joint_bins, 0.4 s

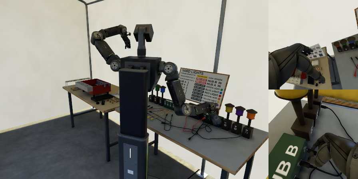R joints -11 19 38 87 8 -67 104, 338 -576 861, 61 7 -79, -49 -75 -44, 2, tips 15 26 90, 16 44 93, 6 37 53, -8 36 47, -18 35 43. L joints -8 131 35 97 117 -70 29, 480 305 1465, 0 0 -100, -100 0 0, 81, tips 13 10 103, 18 -89 104, 3 -90 105, -11 -90 102, -24 -88 86. Torso joints 889. Base. Camera -1211 -461 1570, 89 37 -28, 38 -92 0

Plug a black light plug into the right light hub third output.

131 130 127 124 128 128 128 0 128 128 128 128 128 128 128 128 128 128 128 128 128 128 128 127 128 128 127 128 128 128 255 128 128 128 128 128 128 128 128 128 128 128 128 128 128 128 128 128 128 128
